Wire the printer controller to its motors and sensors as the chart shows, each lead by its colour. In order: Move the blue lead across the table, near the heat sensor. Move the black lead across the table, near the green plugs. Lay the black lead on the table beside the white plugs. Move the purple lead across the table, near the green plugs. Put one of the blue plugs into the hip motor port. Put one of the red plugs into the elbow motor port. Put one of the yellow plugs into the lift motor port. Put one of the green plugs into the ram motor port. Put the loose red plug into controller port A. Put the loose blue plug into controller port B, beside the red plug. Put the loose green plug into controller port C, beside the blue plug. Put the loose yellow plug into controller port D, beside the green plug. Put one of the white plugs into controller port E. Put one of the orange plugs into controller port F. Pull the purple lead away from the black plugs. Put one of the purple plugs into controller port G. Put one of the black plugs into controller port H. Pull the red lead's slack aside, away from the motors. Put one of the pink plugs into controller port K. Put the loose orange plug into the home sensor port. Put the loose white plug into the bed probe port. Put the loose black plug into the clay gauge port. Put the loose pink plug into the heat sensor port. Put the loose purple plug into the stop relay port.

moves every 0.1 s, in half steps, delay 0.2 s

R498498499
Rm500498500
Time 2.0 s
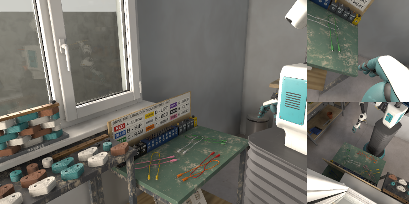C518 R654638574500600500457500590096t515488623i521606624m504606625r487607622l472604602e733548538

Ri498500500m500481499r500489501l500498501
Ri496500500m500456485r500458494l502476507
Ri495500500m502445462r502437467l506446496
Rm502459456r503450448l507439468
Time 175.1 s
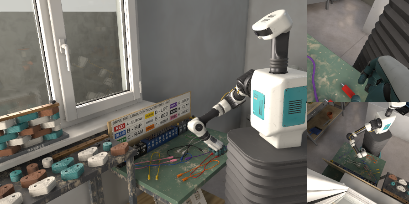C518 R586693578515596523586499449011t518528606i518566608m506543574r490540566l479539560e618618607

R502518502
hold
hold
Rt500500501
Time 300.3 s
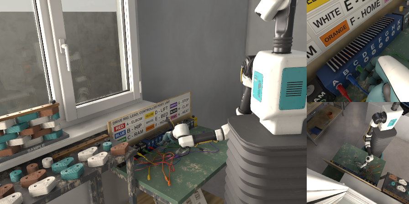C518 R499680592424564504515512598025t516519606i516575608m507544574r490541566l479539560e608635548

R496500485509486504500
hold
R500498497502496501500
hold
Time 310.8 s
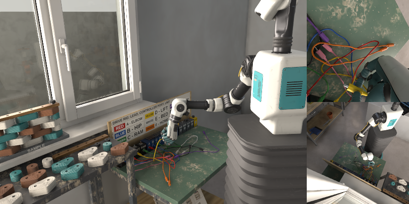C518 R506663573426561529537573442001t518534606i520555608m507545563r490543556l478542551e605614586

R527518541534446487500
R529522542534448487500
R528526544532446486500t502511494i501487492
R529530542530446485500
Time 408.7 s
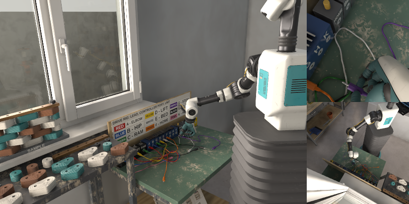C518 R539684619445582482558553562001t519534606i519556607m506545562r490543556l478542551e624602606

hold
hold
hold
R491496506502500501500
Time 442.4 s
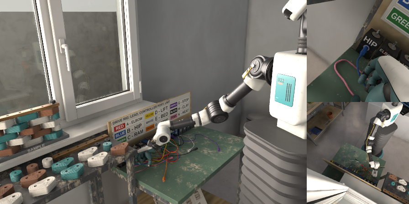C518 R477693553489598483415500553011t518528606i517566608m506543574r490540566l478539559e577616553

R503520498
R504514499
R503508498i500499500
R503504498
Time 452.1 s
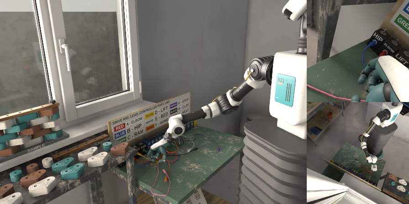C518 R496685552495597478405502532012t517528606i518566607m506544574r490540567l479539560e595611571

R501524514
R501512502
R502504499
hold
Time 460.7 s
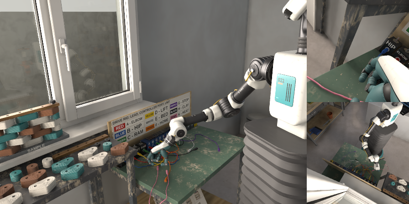C518 R497683536494597475403500523019t517523606i517570608m506544574r490540566l478539559e596615568

R537476489501494504500t500503499i500497499m500500501r500500499l501500500
R559474482502490506500t501510497i502491497m500500498r500500498l501500499
R584468475503482508500t500499502i499502502m500500501r500500501l500500501
R597464468503476508500t500501500i500496499m500500499r501500500l500500499
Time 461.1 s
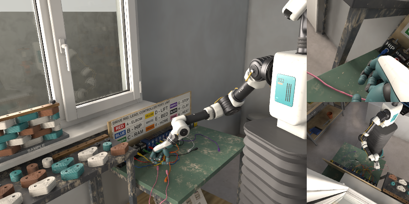C518 R503679535492597476402497519009t517530605i518564606m506544573r490540565l479539559e601611573

R606462466502472506500t500496502i499504502m500500502r500500501l500500501
R604464465502470503500
R603468463504468499500
R596470464505468496500
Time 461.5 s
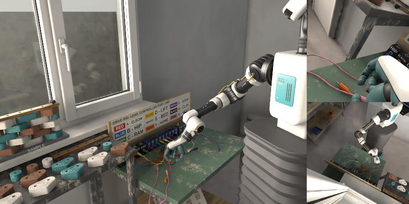C518 R523672529492597477400492502010t518529606i518564607m506543574r490540566l479539559e608596586

R581474470504470495500
R564476475504472495500
R543484484502480496500
R527490489500488497500
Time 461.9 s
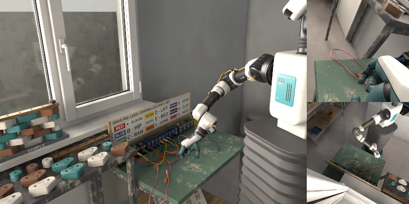C518 R540668523498598478402494481011t518529606i517566608m506544574r490540566l479539559e604580593

R514494495500494497500
hold
hold
hold
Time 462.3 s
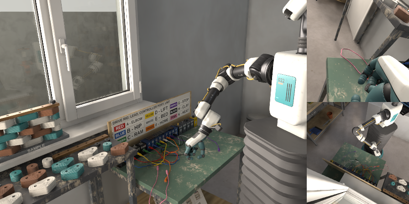C518 R543666522501598479403496476011t518529606i517566608m506544574r490540566l479539559e601575594

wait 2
R498500497
hold
R498498497
hold
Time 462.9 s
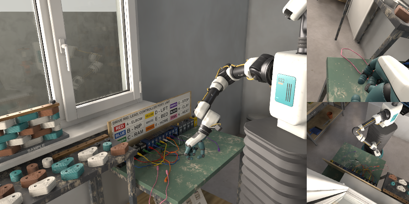C518 R543667522501598479403496476011t518529606i517566608m506544574r490540566l479539559e602576594

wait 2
B502500501
B509500504
B519501509
B529501513
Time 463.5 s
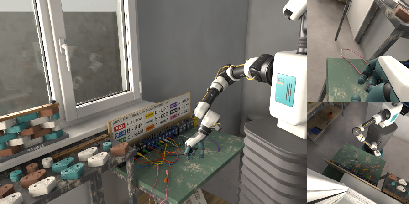C518 R542666521501598479403495475011t518529606i517566608m506544574r490540566l479539559e600576593

R491502494 B538502517
B544502520
B548502522
B551502523
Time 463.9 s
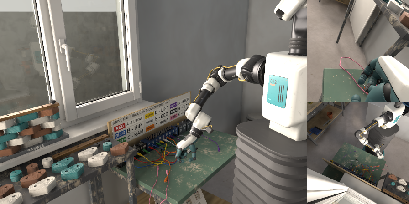C518 R526667512502598479404496471011t518529606i517566608m506544574r490540566l479539559e581576587

B550502523
B547502522
B543502520
B536502516
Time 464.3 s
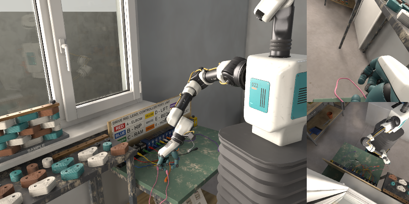C518 R504667498504598479407496465011t518529606i517566608m506544574r490540566l479539559e555576576

B526501512
B517501508
hold
hold
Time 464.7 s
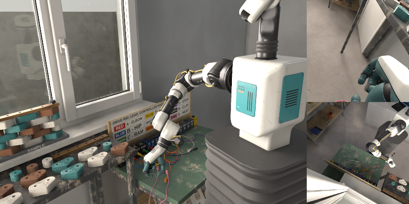C518 R492667489505598479408496461011t518529606i517566608m506544574r490540566l479539559e539576569

hold
hold
hold
hold
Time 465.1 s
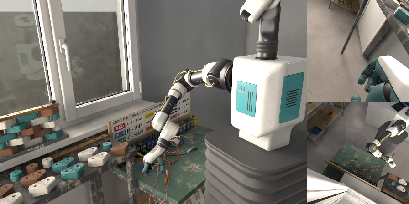C518 R493667489504598479408496461011t518529606i517566608m506544574r490540566l479539559e539576569

R499500498500504496500
R502502503499510494500
R505506509497522486500
R508508514496532480500
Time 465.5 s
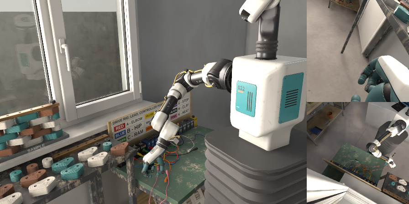C518 R492667489506598479407498464011t518529606i517566608m506544574r490540566l479539559e539576569

R510512517494544473500
R512514521492550470500
R515518524492556468500
R516518525494558469500
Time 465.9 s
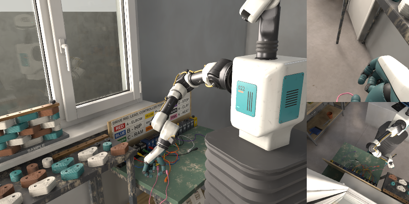C518 R495670493515595472401513490011t518529606i517566608m506544574r490540566l479539559e540577569

R518518524495558471500
R521516525495560471500
R522518527494560473500
R522520527496560477500
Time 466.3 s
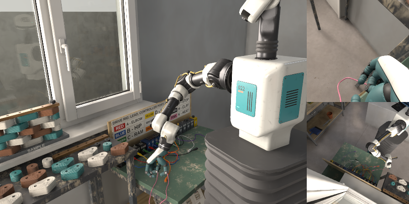C518 R498673498520589460410533528011t518529606i517566608m506544574r490540566l479539559e542578569

R523522529499562478500
R525520529499562478500
R526522531500562479500
R525522532502562483500
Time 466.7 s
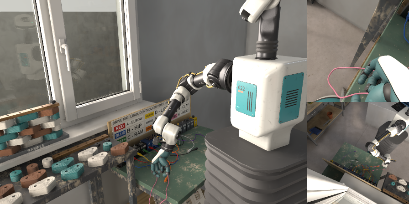C518 R503678503515585450435547561011t518529606i517566608m506544574r490540566l479539559e545581569

R523522533503564485500
R521520534503564485500
R518518533506564485500
R516516532506564485500
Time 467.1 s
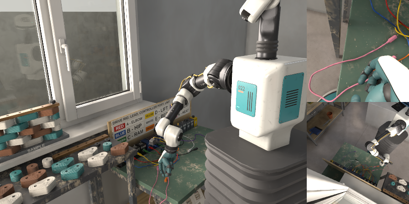C518 R507682510502585447473551582011t518529606i517566608m506544574r490540566l479539559e549584569

R511514533508564486500
R509510534509562484500
R506508531509562484500
R503506530509562484500
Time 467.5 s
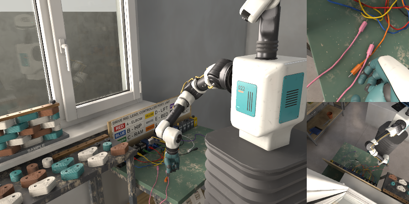C518 R509686518488588454516547587011t518529606i517566608m506544574r490540566l479539559e551587568

R501504531509562484500
R499502530510562481500
R499502530510562481500
R498502529510562481500
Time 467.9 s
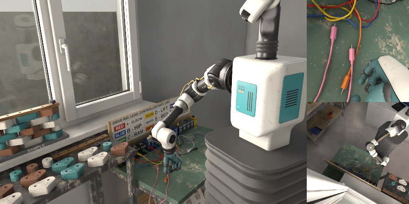C518 R509687525481592466556538573011t518529606i517566608m506544574r490540566l479539559e551590566

R496502530510562481500
R493502529507562480500
R490502528508562482500
R489500526510562481500
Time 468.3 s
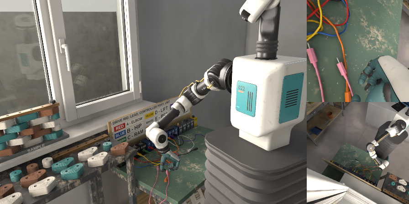C518 R509688532483596480587524544011t518529606i517566608m506544574r490540566l479539559e549594564

R487498526513562482500
R484498525515560482500
R482496521520558482500
R481496520524558482500
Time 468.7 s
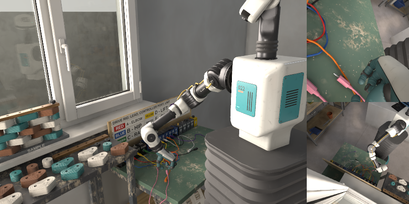C518 R507689538490599494599511505011t518529606i517566608m506544574r490540566l479539559e547599561

R482494517527554483500
R483496514530548484500
R485498510529540486500
R489504509525530488500
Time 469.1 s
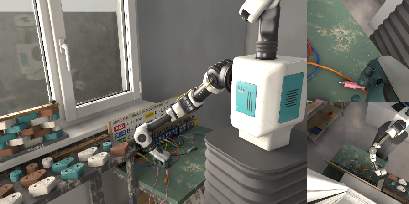C518 R503689543503599513595501469011t518529606i517566608m506544574r490540566l479539559e542604555

R495510507517518493500
R501512506509510495500
R502508503
hold
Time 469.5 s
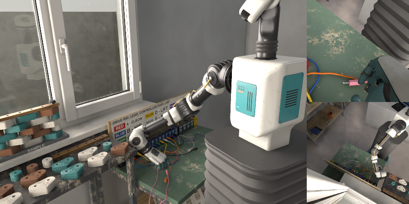C518 R502691545513596524589500454011t518529606i517566608m506544574r490540566l479539559e538608550

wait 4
R502496499
hold
hold
hold
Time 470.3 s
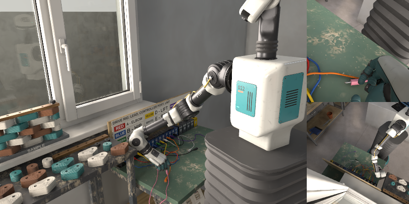C518 R503691545513596524589500454011t518529606i517566608m506544574r490540566l479539559e538608550

R503506501
R503514501
R501516502502502499500
R497510504
R493506508
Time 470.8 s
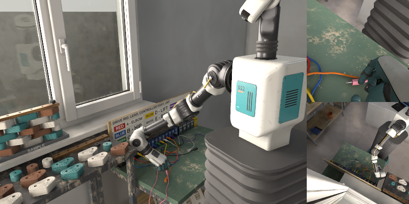C518 R503693546513596524589500454011t518529606i517566608m506544574r490540566l479539559e538609549

R491504512
R487502514
R486498517
R485496518
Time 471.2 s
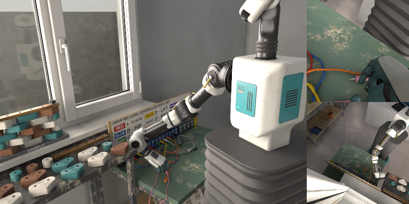C518 R501695548513596525588500453011t518529606i517566608m506544574r490540566l479539559e536610547

R485496518
R487496514
R491496509
R497496506
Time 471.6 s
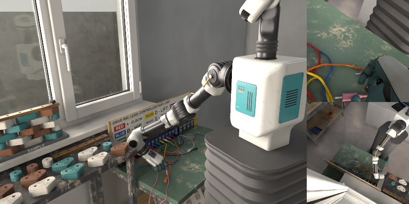C518 R498695552513596525588500453011t518529606i517566608m506544574r490540566l479539559e532609545

hold
hold
hold
hold
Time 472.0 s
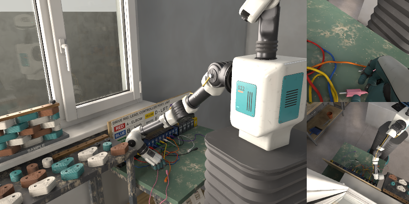C518 R497695553513596525589500454011t518529606i517566608m506544574r490540566l479539559e532609545

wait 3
R503500496
R503504496
R501508497
R501510497
R501510497
R501508497
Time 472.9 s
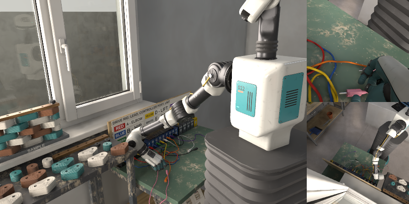C518 R497697553513596525588500453011t518529606i517566608m506544574r490540566l479539559e531610544

hold
hold
hold
R503498501t500505500i501495500
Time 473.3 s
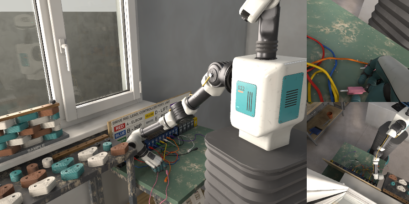C518 R497699553513596525589500453011t518529606i517566608m506544574r490540566l479539559e530611543

hold
R502498499i500495500
R501498497i500495500
Rt500499500i500499500
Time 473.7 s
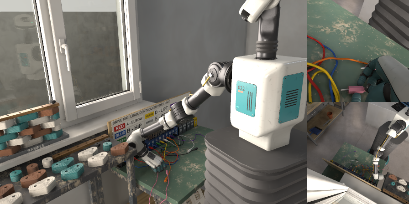C518 R497699553513596525589500453005t518533606i518561608m506544574r490540566l479539559e530611543

Rt500505497i501492496m500500498r500500499l500500499
R501498497t501515491i503485490m500500497r500500497l500500497
Rt502521487i504481486m500500497l501500497
Rt502516491i503486491m500500497r500500497
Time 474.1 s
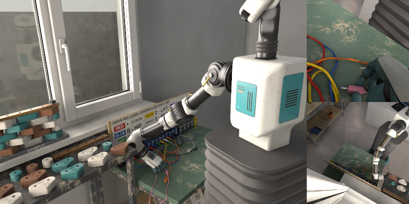C518 R498699553513596525589500453001t518534605i519557606m507544573r490540565l479539558e530611543

Rt501514493i501487494m500500497r500500497l501501498
Rt501509496i501491497m500500497l500500498
Rm500500497r500500497l500500498
Rm500500497l500500498
